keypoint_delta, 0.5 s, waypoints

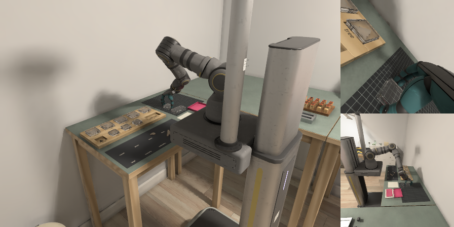R -28 565 1279, 0 100 3, -75 -2 66, 52, tips 13 7 104, 18 71 106, 3 71 105. Base. Camera 584, -1 44 90, 100 2 0

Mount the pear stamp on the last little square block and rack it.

R500499500489501508510501491t500507500i500493500m500492500 B500500500
